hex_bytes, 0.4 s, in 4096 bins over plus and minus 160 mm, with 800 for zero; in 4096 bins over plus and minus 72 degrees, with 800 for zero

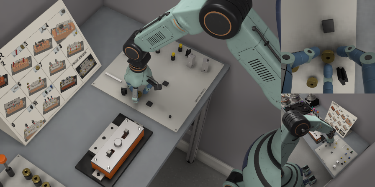R -6 1134 817, 0 100 1, -95 0 -30, 35, tips 0 -25 146, 22 13 147, -22 12 146. Base. Camera 1153, 0 81 58, 100 0 0

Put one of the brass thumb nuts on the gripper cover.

800800800800800800D828008628007AD7CA80184B7D7802800800800
